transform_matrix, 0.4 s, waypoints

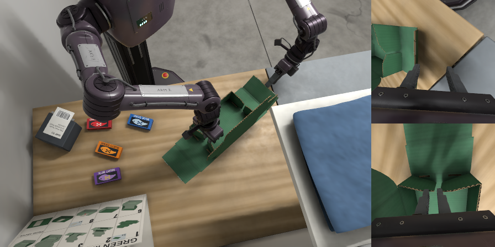R 544 -112 73, 17 -2 -99, -98 6 -17, 15. L 561 260 48, -4 -56 -83, 5 82 -56, 54. Base. Camera 679 -381 1054, -23 24 -94, 71 71 1
right matrix: -0.062 -0.984 0.168 0.544 -0.998 0.060 -0.015 -0.112 0.005 -0.168 -0.986 0.073; gripper: 0.015
left matrix: -0.998 0.055 -0.037 0.561 0.066 0.825 -0.562 0.260 0.000 -0.563 -0.827 0.048; gripper: 0.054
base: 0.000 0.000 0.000

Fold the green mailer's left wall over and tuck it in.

right matrix: -0.060 -0.986 0.156 0.542 -0.998 0.059 -0.013 -0.113 0.004 -0.156 -0.988 0.067
left matrix: -0.998 0.060 -0.006 0.560 0.057 0.889 -0.454 0.236 -0.022 -0.454 -0.891 0.055
